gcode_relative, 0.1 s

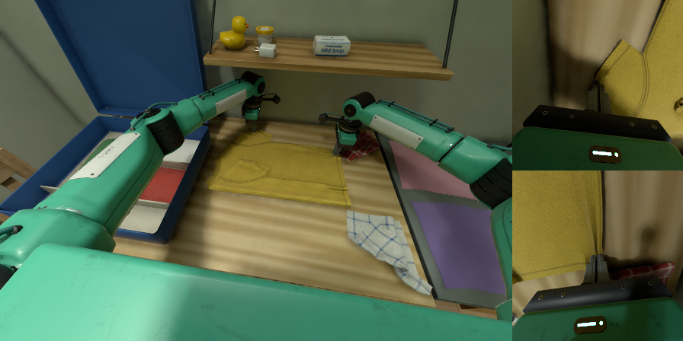R 699 -225 15, 3 0 -100, 100 0 3, 2. L 787 122 15, 3 0 -100, -100 0 -3, 2. Base. Head 9 52. Camera 132 10 561, 61 9 -79, 15 -99 0

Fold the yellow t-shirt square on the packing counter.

T1 G91 G1 X-1.1 Y-0.5 Z3.7 A0.1 B-3.1 C0.0 S0.0
T2 G91 G1 X-3.0 Y0.4 Z6.2 A-0.3 B-2.7 C0.0 S0.0
